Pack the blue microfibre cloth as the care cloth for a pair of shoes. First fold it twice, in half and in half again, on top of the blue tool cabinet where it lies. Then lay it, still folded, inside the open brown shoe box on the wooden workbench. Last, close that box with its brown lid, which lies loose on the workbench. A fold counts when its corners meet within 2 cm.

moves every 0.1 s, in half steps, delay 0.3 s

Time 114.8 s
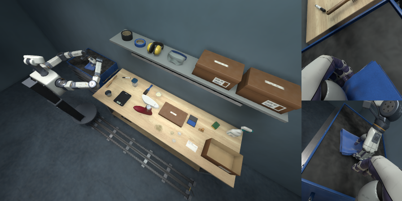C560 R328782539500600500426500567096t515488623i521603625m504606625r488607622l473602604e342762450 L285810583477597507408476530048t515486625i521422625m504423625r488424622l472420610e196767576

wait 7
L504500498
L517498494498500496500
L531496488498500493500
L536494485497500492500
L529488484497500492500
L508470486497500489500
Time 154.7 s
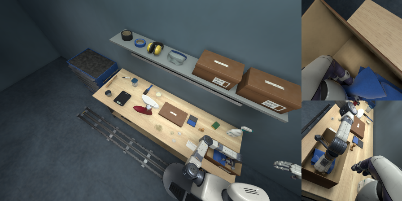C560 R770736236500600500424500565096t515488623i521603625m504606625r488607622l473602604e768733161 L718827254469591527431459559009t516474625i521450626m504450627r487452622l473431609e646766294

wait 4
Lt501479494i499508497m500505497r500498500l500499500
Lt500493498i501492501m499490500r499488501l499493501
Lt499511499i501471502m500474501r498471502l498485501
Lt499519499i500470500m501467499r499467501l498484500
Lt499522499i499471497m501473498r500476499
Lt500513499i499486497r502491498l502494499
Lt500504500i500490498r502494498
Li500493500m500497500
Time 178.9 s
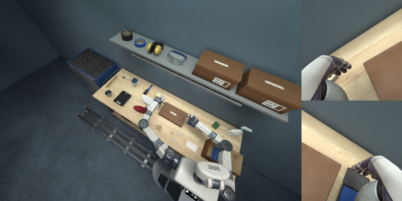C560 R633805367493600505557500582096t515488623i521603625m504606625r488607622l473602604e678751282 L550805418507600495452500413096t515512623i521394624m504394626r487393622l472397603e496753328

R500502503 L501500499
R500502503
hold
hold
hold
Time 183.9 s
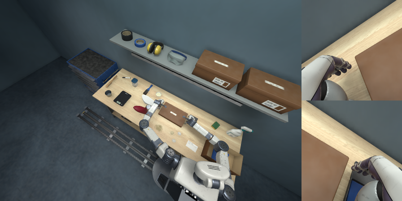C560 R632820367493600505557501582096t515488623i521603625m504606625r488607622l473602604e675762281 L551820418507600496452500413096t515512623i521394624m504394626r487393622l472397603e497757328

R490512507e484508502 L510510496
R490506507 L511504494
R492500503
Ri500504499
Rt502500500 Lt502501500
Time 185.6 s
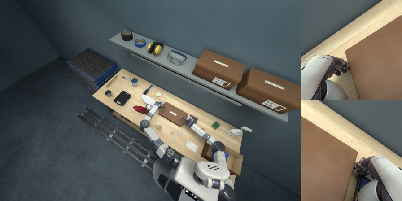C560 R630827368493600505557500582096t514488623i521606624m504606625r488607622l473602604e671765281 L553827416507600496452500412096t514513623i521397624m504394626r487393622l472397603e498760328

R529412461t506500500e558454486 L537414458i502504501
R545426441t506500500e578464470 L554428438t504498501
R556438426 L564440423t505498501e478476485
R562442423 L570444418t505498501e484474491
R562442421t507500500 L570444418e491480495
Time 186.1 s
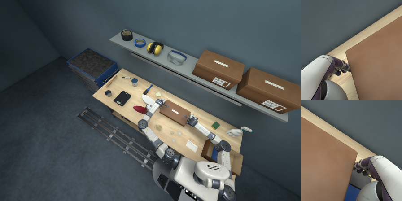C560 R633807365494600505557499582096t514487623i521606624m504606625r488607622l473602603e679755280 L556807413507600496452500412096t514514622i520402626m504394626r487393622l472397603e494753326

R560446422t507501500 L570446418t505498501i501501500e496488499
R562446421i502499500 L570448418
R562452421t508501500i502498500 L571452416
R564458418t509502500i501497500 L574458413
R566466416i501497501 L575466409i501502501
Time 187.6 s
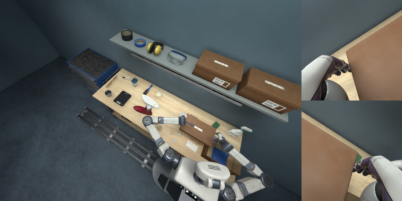C560 R683783303493600505558499582096t513490622i520599626m504606625r488607622l472603603e728744219 L606783351508600496452500412096t515512623i521403627m504394626r487393622l472397603e507750336

R568500411t505501500i503504498 L577500407e631512528
R568500411t504501500i503507498 L577500407t507500500i501499500e635502521
R567500409t502501500i504509497 L577498407e638486512
R568498411t500501500i504511496 L578498406i500501500e639456505
R552498431t504500500i504512496 L560500425t507501500e609448499
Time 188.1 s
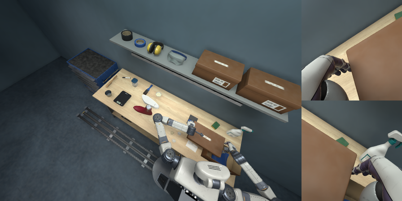C560 R701783281494600505558499582094t514491622i520593628m504606625r488607622l472603603e727742184 L623783329508600496452500412096t514512623i521402626m504394626r487393622l472397603e534755344

R526500461i504511496 L534500458e561466497
Rt503499500i504511496 Li501501501e517490500
Rt506498500i504510496 Li501502501
Rt505498499i503509496
Rt506498500i503508497
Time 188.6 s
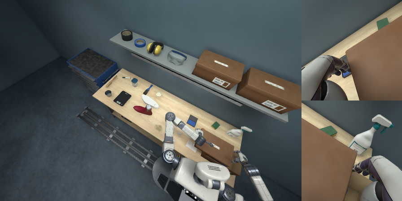C560 R715783262493600505558500582095t513494623i521601626m504606625r488607622l472603603e716739158 L638784310507600497452501412096t515512623i520403626m504394626r487393622l472397603e560747345

Rt505498499 Li502501500
Rt503498500
hold
Rt505497499i502502499 Li502502501
Rt504498499i502501499 Li502503501
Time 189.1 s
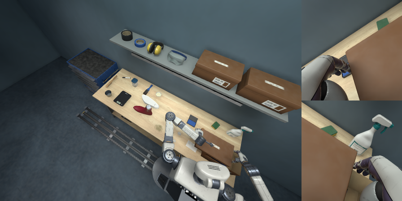C560 R715783263493600505558500582096t513494623i522609623m504606625r488607622l472603603e716738157 L638784311508600496452500412096t516513623i520404626m504394626r487393622l472397603e560747345

Rt506497500i502500500 Lt505499500i502502501
Rt505498500i502500500 Li502500500
Rt506498499
Rt505498499i501499500 Lt506499501i502499500
Lt505499501i502499500
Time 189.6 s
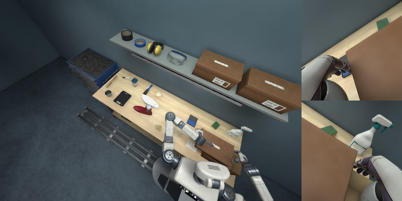C560 R715783263493600505558500582096t513494623i522609623m504606625r488607622l472603603e716738157 L638784311508600496452500412096t516513623i521405627m504394626r487393622l472397603e560747345

Rt501499500i501498501 Lt506499500
Ri502497501 Lt505499500
Ri502495502 Li502499500
Rt507499500i502494502 Lt505499500i501499499
Ri502494502 Li501498499
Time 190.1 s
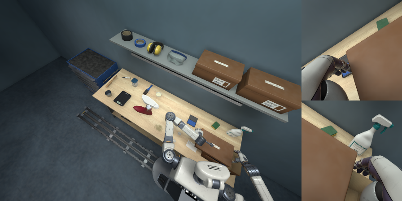C560 R715783263493600505558500582096t512493623i521607623m504606625r488607622l472603603e716738157 L638784311508600496452500412096t516512623i521403626m504394626r487393622l472397603e560747345

Ri502494502
Rt505500500i502494501 Lt503498500
Rt501501500i502494501 Lt502498500
Rt504501500i502495501 Lt501498500i501500500
R496500502t505501501i502496502 Lt504499500i501501501
Ri503496502 Lt500499500i501502501
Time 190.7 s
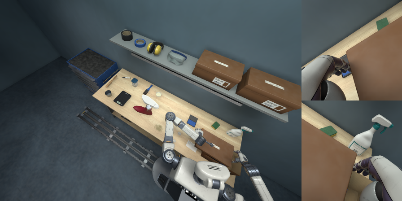C560 R715783263494600505558499582096t514491622i520601625m504606625r488607622l472603603e716738157 L638784311508600496452500412096t515511623i521401626m504394626r487393622l472397603e560747345

Rt502502500i503495501 Lt501498500i501503501
Rt504502500 Lt506498501
Rt502502500i502499500 Lt505498501
Rt504501501i502501500 Lt507498501i502501500
Rt503501500i502500500
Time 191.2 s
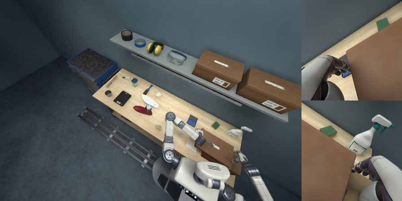C560 R715783263494600505558500582096t515490623i521598627m504606625r488607622l472603603e716738157 L638784310508600496452500412096t512510622i520401626m504394626r487393622l472397603e560747345

Rt503500500i502500500 Lt504498501i502500500
R517502488500498503500 L525498488499500501500t505499501i502501501e532478495
R547506473499498504500t499500500 L556498470497500503500i502502501e569462488
R571510460497500506500t504500500e474500464 L581498458497502506500t505499500i502502500e596446481
R579512454496500507500t503500500 L589498452497502506500t506498500i502501500e601448469
R578512456497498509500i502500500 L588498454497502506500t503498500i502499500e598468463
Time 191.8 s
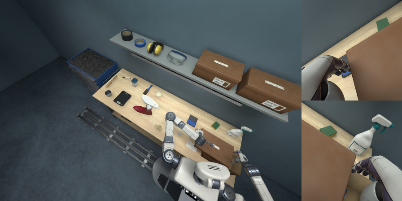C560 R716783262493600505558500582095t515492623i521597626m504606625r488607622l472603603e715738157 L639784310507600496452500412096t512510623i520401626m504394626r487393622l472397603e562746345

R577510457499498507500t499500500 L585496457497500506500t502498500e591484462
R574510460497500506500t504499500 L582498457497500506500t506499501i502500500
R574508460497500506500t503499500 L582498457496500504500
R564516464t499500500i502499500 L573506461497502503500t504499501i502500500e568492457
R545526473499498504500t504500500 L554518472t505499500e549482466
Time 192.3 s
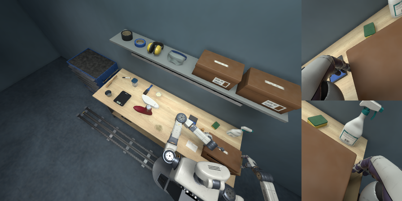C560 R733786252488599502558505582094t515492623i520598626m504606625r488607622l472603603e709737149 L657784301502600494451496413096t513510622i521401626m504394626r487393622l472397603e584737338

R522534485i503498501e501502501 L529528484499500501500t506499500e529486478
R506534497t500500499i503499501 L511532494t505499500i502500500e510498493
R493526502t504499500i503498501 L500528497499500499500t503499501e500506500
R484520502t503500500 L494518497t505499501i502500500e499508501
R482514499t502500500i503499500 L491510495t506500500
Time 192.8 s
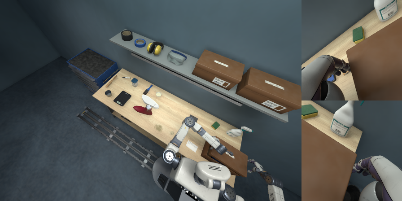C560 R749791243484599500558509581094t515492623i520598626m504606625r488607622l472603603e709736148 L673786292498600492451492413096t513509623i521401626m504394626r487393622l472397603e599735329

R479506499 L489502495t505500500i501500500
R479506499500498500500t499500500i503500500 L489504495501500499500
R483506500500498497500t504499500 L493506496500500497500t505501500
R489506500501498496500t504499500 L498510496501500496500t504500500i501501500
R490506502501498496500t502499500i503498500 L500512497501500496500t505501500
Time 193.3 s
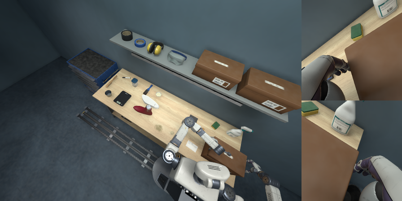C560 R748795243484599501558508581094t515493623i520598626m504606625r488607622l472603603e708736147 L671791291498600492451492413095t514508623i521400626m504394626r487393622l472397603e598736330

R492506503501498496500t503499500i503497501 L498514496501500496500t505501500
R492506503501498496500t502499500 L498514496501500493500i501501501
R492506500503498497500t502499500 L500514497501500493500i501502501
R492508500503498497500t499500500 L500514497503500494500
R492510500501498496500t503500500 L501516496501500496500t505500500i501502500
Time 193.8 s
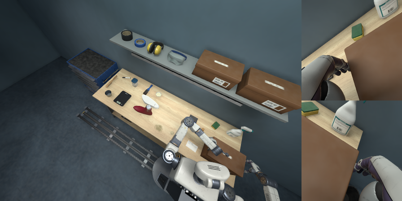C560 R746795243488599503558505581094t515493623i521599626m504606625r488607622l472603603e706736146 L669793291502600494451495413095t514508623i521401626m504394626r487393622l472397603e597737331

R492510500501498496500t502500500 L500518494503500494500i501500500
R493516502501496496500t505500500i502496501 L501520496t506500500
R494524503t502500500 L503524497t507500500
R496530504t504500500 L504528498t506500500
R496530504t501500500 L506530500i502500500e503526497
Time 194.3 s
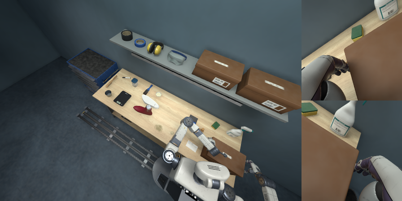C560 R746796242493600505559500581095t514492623i521599626m504606625r488607622l472603603e705735144 L669797291507600495451499413095t514509623i521402626m504394626r487393622l472397603e596740331

R496524504t504500500i503499500 L506522500e503524497
Rt503500500 Lt505500500
Rt501500500 L506506497t504500500i501499500
Rt503500500 L506504497
Rt502500500i502499500 Lt504500500
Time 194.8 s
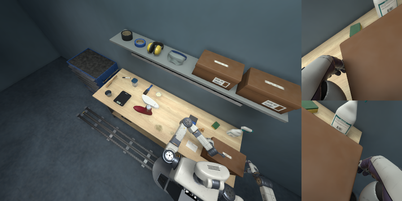C560 R746801242494600506558499581095t516491623i521597626m504606625r488607622l472603603e705735145 L669802291508600496451500413096t515509623i521401626m504394626r487393622l472397603e596744331

Rt501500500i502499501
Rt503500500i502498501 Li501500500
Rt502500500i502499500
Rt500501500i502499500 Li502499499
R494504503t503500500i502501499
Rt502500500i502501500 Li502498499
Rt502500500 Li501499500
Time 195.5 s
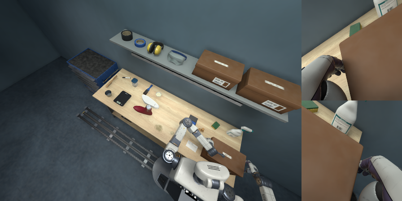C560 R746802242493600506558499581095t516491623i521596626m504606625r488607622l472603603e706736145 L669802291508600496451500413096t514508623i521399626m504394626r487393622l472397603e596745331

Rt498500500
Rt502500500i502498501 Li501501501
Rt501500500 Li501501500
Ri502499500 Li501502500
Rt499500500
Rt503500500
Rt503500500 Li501502501
Rt504500500i502498501 Li501503502
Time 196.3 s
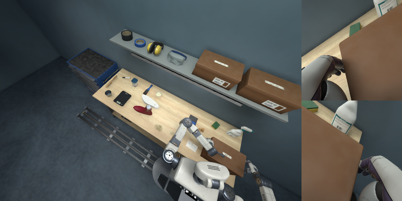C560 R746802242493600506558499581095t516492623i521597626m504606625r488607622l472603603e705736145 L669803291508600496451500413096t514508623i521401626m504394626r487393622l472397603e596745331

Rt503500500
Rt501500500 Li502502500
Ri502499500
Rt503500500i502500500 Li502499499
Rt503500500 Li501498500
Rt501500500 Li501500501
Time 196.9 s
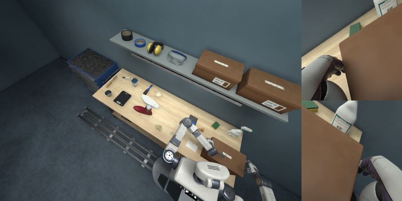C560 R746802242494600506558499581095t516492623i521597627m504606625r488607622l472603603e705736145 L669803291508600496451500413095t514509623i521402627m504394626r487393622l472397603e596745331

hold
Rt503500500 Li501500500
Rt503500500 Li502500499
Rt501500500 Li502498499
Li502495498
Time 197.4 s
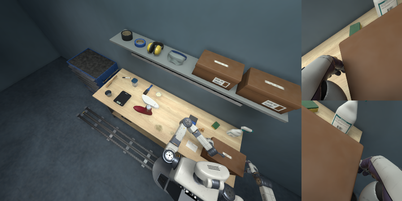C560 R746802242493600506558499581095t516492623i521598626m504606625r488607622l472603603e705736145 L669803291508600495451500413096t514509623i521401626m504394626r487393622l472397603e596745331

Rt498501500 Li502494498
Rt503500500i502500500 Li502492497
Rt503500500 Li502492497
Rt502498500 Li502491497
Rt500498500 Li502491497
Rt498497499 Li502491497
Rt503497499 Li502493497
Rt503497498 Lt504500500
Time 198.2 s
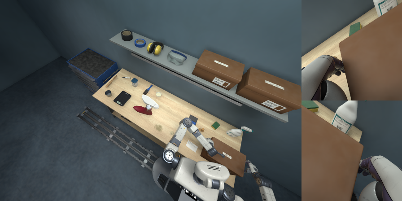C560 R746802242493600506558499581095t516491623i521598626m504606625r488607622l472603603e705736145 L669803291508600495451500413096t515508623i521397625m504394626r487393622l472397603e596745331

Rt501498500i503499500
Rt497498500
Rt502498500 Li502497499
Ri502497501 Li502498499
Rt505500501
Rt502500501
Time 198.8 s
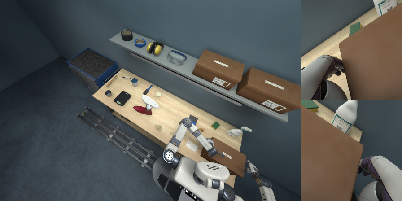C560 R746802242493600506558499581096t514488622i521597626m504606625r488607622l472603603e705736145 L669803291508600495451500413096t515508623i521393624m504394626r487393622l472397603e596745331

hold
Li501499500
Rt503501500i502498500
Rt503502500 Li501500500
Li501502500
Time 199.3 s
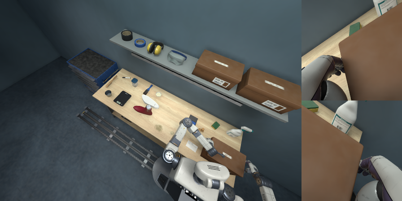C560 R746802242493600506558499581096t514487623i521597626m504606625r488607622l472603603e706736145 L669803291508600495451500413096t515508623i521392623m504394626r487393622l472397603e596745331

Rt505500500 Li502503500
Li502502501
Li501504502
Ri502498501 Li501506502
hold
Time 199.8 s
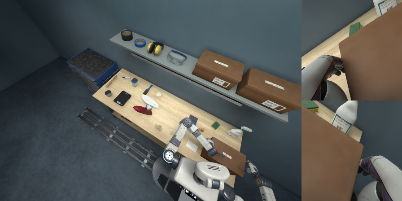C560 R746802242493600506558499581096t515488623i521596626m504606625r488607622l472603603e706736145 L669803291508600495451500413096t515508623i521395624m504394626r487393622l472397603e596745331

Rt504500499i502497501
Rt503501499 Li501503501
Rt503502499i502496501 Li501504501
Rt500504500 Li501505501
Rt498504501
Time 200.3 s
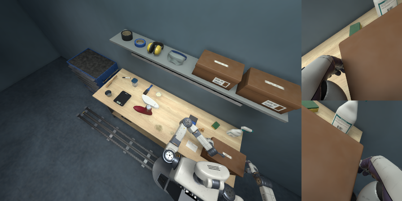C560 R746802242493600506558499582096t516488622i521596626m504606625r488607622l472603603e706736145 L669803291508600496451500413096t515509622i521400625m504394626r487393622l472397603e596745331

Rt499503501i502498500 Li502503501
Rt504501501 Li502503501
Rt502497501
Ri502497501 Li501505501
Rt500496500
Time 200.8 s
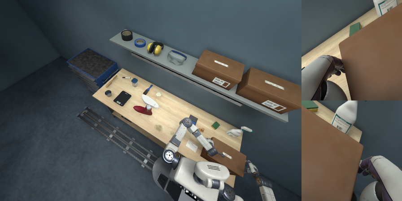C560 R746802242493600506558499581094t514491622i521595627m504606625r488607622l472603603e706736145 L669803291508600496451500413095t515509622i521403626m504394626r487393622l472397603e596745331

Rt502497499 Li501504501
Rt502497499i502499501 Li501502501
Rt503498499i502500500
Ri502501500
Ri502501499 Li502501500
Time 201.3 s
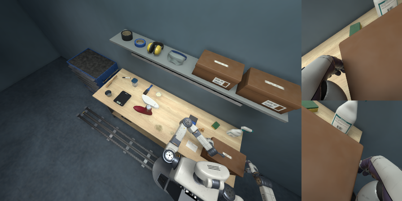C560 R746802242493600506558499581096t514489623i521594627m504606625r488607622l472603603e706736145 L669803291508600496451500413094t515509622i521405627m504394626r487393622l472397603e596745331

Rt503498499i502502499
Rt504498499 Li502500500
Rt503498499i502500501 Li501499500
Rt502499499i501499501
Rt499500499i502499500
Rt499501500i502500500 Li502499500
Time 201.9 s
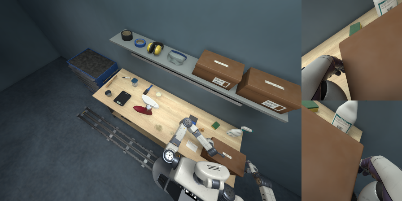C560 R746802242493600505558499581096t515488622i521596626m504606625r488607622l472603603e706736145 L669803291508600496451500413094t515508623i521404627m504394626r487393622l472397603e596745331

Rt503502500
Rt503502501i502501500
Rt502503501i502500500 Li501499500
Rt499503501i502500500 Li501499499
Rt504503501
Rt504502501 Li502498499
hold
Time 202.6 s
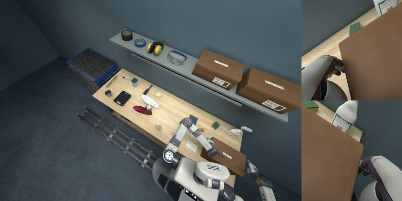C560 R746802242493600505558499581096t515489622i520598626m504606625r488607622l472603603e706736145 L669803291508600496451500413095t515508623i521401626m504394626r487393622l472397603e596745331

Rt502501500 Li502498500
Rt499501500
Rt503501500i503500500 Li501500500
Rt502501500 Li501501500
Rt502501500
Rt499501500 Li501502501
Rt504500500i502499500 Li501502501
Rt503500500
Rt502500500i502498500 Li502501500
R494496503t503500500 L504496498
R494488503i502498501 L504488498i502500500
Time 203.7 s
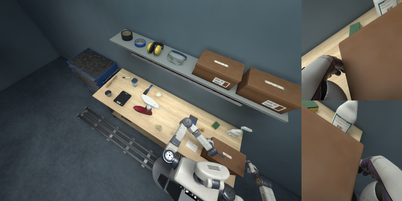C560 R746802242493600505558500581096t515492622i521599626m504606625r488607622l472603603e706736145 L669803291508600495451500413095t515508623i520403626m504394626r487393622l472397603e596745331

R496482504t499500500i502498501 L504480498i502500500
R493476504t503500500i502497501 L503476497i502501500
R493474504i502496501 L503472497i502501500
R494470503t502500500i502496501 L504470498i502500500
R494476503t499501500i502496501 L504474498
Rt503500500
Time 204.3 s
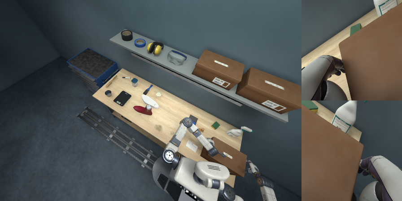C560 R746799242493600505558500581095t515492622i521597626m504606625r488607622l472603603e705736145 L669800291508600496451500413094t515508623i521403626m504394626r487393622l472397603e596744331

Rt503500501
Ri502498501 Li501501501
hold
Ri502500500 Li501502501
Rt502501500i502500500 Li501502500
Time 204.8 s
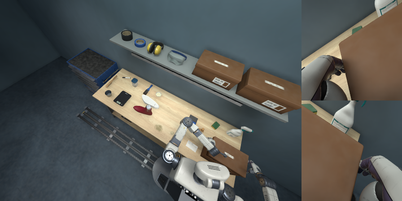C560 R746795242493600505558500581094t515491622i521595627m504606625r488607622l472603603e705735144 L669796291508600496451500413094t515508623i521403626m504394626r487393622l472397603e596742331

Rt504501500i502502500 Li501501500
Rt503501500 Li501499500
Ri502501500
Rt503500500i503501499 Li501499500
Rt504500500i503502499
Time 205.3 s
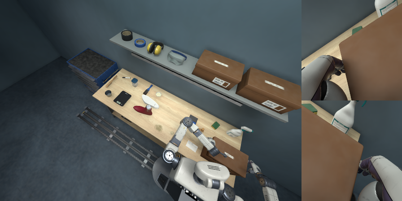C560 R746795242493600505558500581094t515491623i521596627m504606625r488607622l472603603e705735144 L669796291508600496451500413094t515508623i521404627m504394626r487393622l472397603e596742331

Rt505500500i503505498 Li501499499
Ri503507498 Li501498499
Ri503508497
Rt503500500i503508497
Rt502500500i502508497
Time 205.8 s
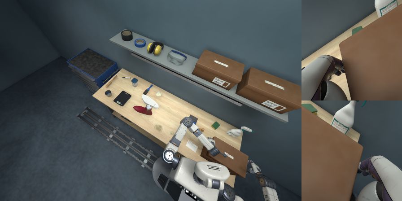C560 R746795242493600505558500581096t517491623i521597627m504606625r488607622l472603603e705735144 L669796291508600496451500413095t514508623i521402626m504394626r487393622l472397603e596742331

Ri502508497 Li502499500
Ri502508497
Ri502508497 Li502500500
Rt503499500
Ri502507497
Li501500500
Li501501501
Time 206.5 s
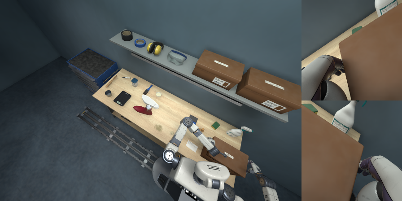C560 R746795242493600505558500582096t516494623i521605625m504606625r488607622l472603603e705735144 L669796291508600496451500413094t514507623i521401626m504394626r487393622l472397603e596742331

hold
Ri502504498 Li501501500
Li502501500
R493500504500500500500 Li502500499
Li502498499
hold
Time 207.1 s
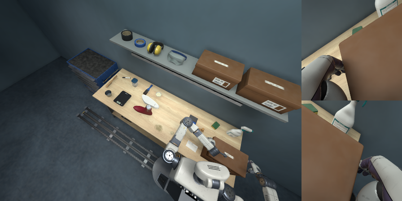C560 R746795242493600505558500582096t516494623i521607624m504606625r488607622l472603603e705735144 L669796291508600496451500413095t514508623i520401626m504394626r487393622l472397603e596742331

Li501501501
Ri503504499
hold
Li502500500
Ri502502499
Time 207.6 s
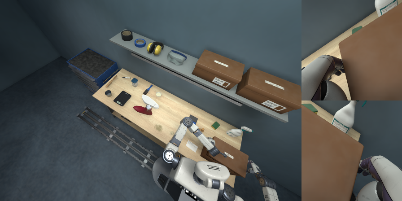C560 R746795242493600505558500581096t515494623i521606624m504606625r488607622l472603603e705735144 L669796291508600496451500413094t514507623i521402626m504394626r487393622l472397603e596742331

Li502499500
Ri502501500
Li502499500
Ri502500500
Li502499499
Ri501499500
Li502498499
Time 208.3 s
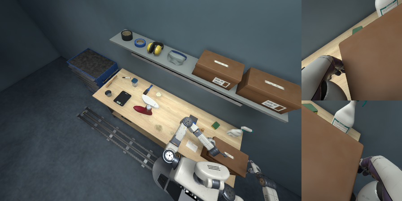C560 R746795242493600505558500581096t515494623i522608623m504606625r488607622l472603603e705735144 L669796291508600496451500413095t514508623i521401626m504394626r487393622l472397603e596742331

Li502499500
Ri502500500 Li502501501
hold
Ri502498501 Li502500500
Ri502497501
Ri502496501
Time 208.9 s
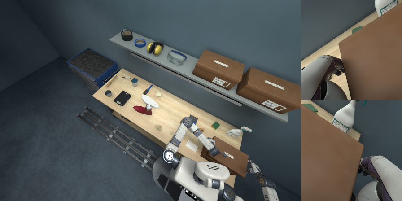C560 R746795242493600505558500581096t515494623i521606624m504606625r488607622l472603603e705735144 L669796291508600496451500413094t514507623i521401626m504394626r487393622l472397603e596742331

Ri502495501
Ri502495501 Li501500500
Ri502494502
Ri501493503
Ri501493502 Li501500500
Ri502496501 Li501500500
Li501501500
Ri503501499
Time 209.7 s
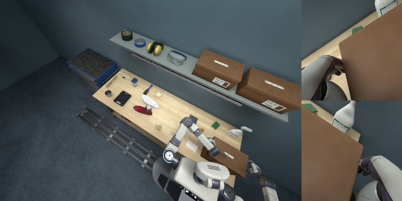C560 R746795242493600505558500581095t515492623i521599626m504606625r488607622l472603603e705735144 L669796291508600496451500413094t514508623i521402626m504394626r487393622l472397603e596742331

Li501501501
Ri502501500 Li501502501
Ri502502500 Li502501500
Ri502501500 Li502500500
Ri502499500
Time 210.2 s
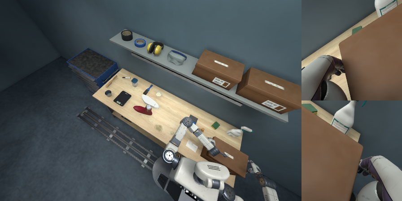C560 R746795242493600505558500581093t515493623i521596626m504606625r488607622l472603603e705735144 L669796291508600496451500413094t514508623i520403626m504394626r487393622l472397603e596742331

hold
Ri502498501
Ri502498501 Li502500500
Li502499500
Ri502500500
Ri502501500
Li501499499
Ri502501500
Li501498499
Ri502501500 Li501499500
